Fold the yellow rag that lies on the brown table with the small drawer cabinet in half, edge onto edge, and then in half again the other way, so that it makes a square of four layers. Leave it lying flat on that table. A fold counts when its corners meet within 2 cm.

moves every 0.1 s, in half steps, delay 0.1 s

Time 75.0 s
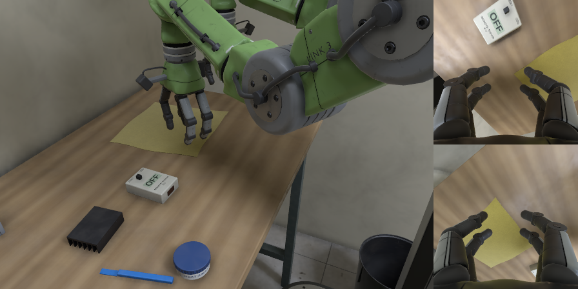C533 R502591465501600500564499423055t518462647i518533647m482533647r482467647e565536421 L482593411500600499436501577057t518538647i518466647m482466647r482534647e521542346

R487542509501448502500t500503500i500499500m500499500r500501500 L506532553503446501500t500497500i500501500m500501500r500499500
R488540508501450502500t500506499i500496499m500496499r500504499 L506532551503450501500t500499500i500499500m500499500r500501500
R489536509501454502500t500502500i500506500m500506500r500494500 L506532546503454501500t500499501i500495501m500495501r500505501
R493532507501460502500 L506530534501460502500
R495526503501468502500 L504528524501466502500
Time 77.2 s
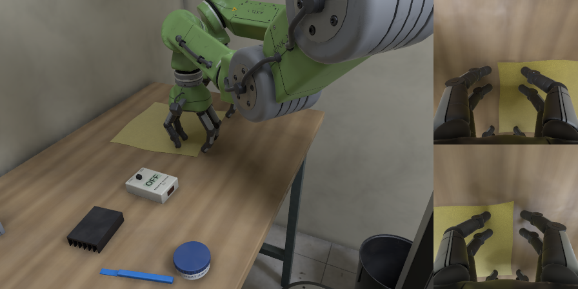C533 R498612467500600500594500465050t518467646i518533647m482533647r482467647e562541424 L483612426500600500406500534050t518533647i518468647m482468647r482532647e517545357

hold
Rr500499500
Lm500499500r500501500
Li500499500
hold
Re500506500 Lr500501501
Rt500501500i500498499m500498499r500501500e502516499 Lt500498500i500501500m500501500r500499501e500502500
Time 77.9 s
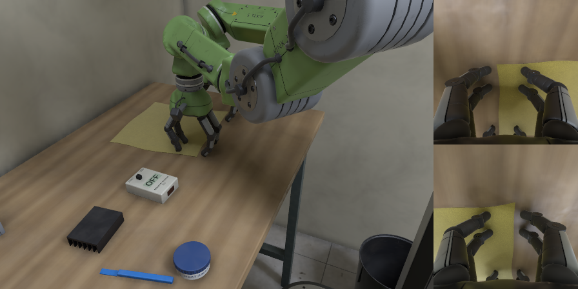C533 R498613467500600500594500466049t518467646i518533647m482533647r482467646e561542424 L483613426499600500406499535050t518533647i518467646m482467646r482532646e517546357

R505504497t500504500i500495500m500495500r500505500 L505504497t500495500i500505500m500505500r500496500
R505506497 L507506496r500495500
R507506496t500504500i500495500m500495500 L506508494499500498500t500495500i500505500m500505500r500495500
Rt500504500i500495500m500495500r500504500 Lt500495500i500505500m500505500r500495500
Rt500504500i500495500m500495500r500504500 L502508496t500495500i500505500m500505500r500495500
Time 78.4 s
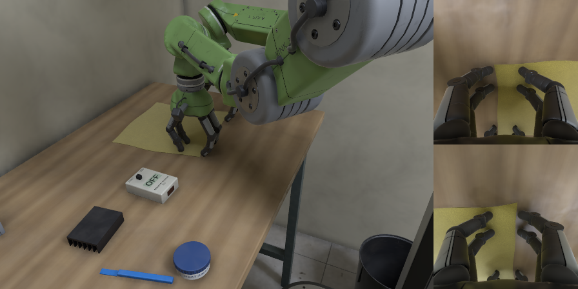C533 R499613467499600500594501466039t518472646i518527647m482528646r482471646e562543423 L483613426499600501406499534039t518527647i518472646m482473646r482528646e518546357

Rt500504500i500495500m500495500r500504500 Lt500495500i500505500m500505500r500495500
Rt500504500i500495500m500495500r500504500 Lt500495500i500505500m500505500r500495500
Rt500504500i500495500m500495500r500504500 Lt500495500i500505500m500505500r500496500
Rt500504500i500495500m500495500r500504500 Lt500495500i500505500m500505500r500496500
Rt500504500i500495500m500495500r500504500 Lt500495500i500505500m500505500r500496500
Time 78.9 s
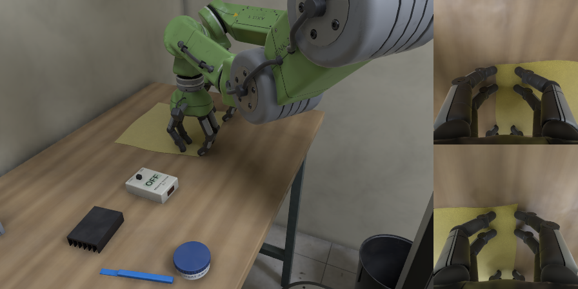C533 R498613467499600500594501466027t518477646i518521646m482522646r482476646e562543423 L483613426499600501406499535026t518521646i518479646m482480646r482522646e518546357

Rt500504500i500495500m500495500r500504500 Lt500496500i500505500m500505500r500496500
Rt500504500i500495500m500495500r500504500 Lt500496500i500505500m500505500r500496500
Rt500504500i500495500m500496500 Lt500496500i500505500m500505500r500496500
Rt500504500i500495500m500495500r500504500 Lt500496500i500505500m500505500r500496500
R503506498t500504500i500495500 Lt500496500i500505500m500505500r500496500
